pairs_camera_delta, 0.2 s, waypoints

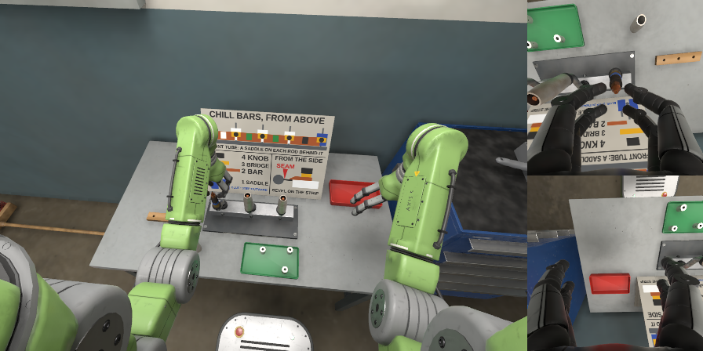R 326 90 665, 0 57 82, -100 -7 5, 126, tips 18 -74 147, 18 74 147, -18 74 147, -18 -74 147. L -154 43 770, 0 57 82, -98 -18 12, 24, tips 18 20 146, 18 -20 146, -18 -20 146, -18 20 146. Base. Head 5 55. Camera 1639, 0 -57 -82

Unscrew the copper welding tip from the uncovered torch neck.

R: position x=+0 y=+0 z=+0 | L: position x=+3 y=+1 z=-1 rotation rx=-0.1 ry=+5.1 rz=+7.4 grip=-1 thumb thumb_x=+0 thumb_y=+0 thumb_z=+0 index index_x=+0 index_y=+0 index_z=+0 middle middle_x=+0 middle_y=+0 middle_z=+0 ring ring_x=+0 ring_y=+0 ring_z=+0 | base forward=+0 left=+0 turn_left=+0.0 | head pan=+0.1 tilt=+0.0
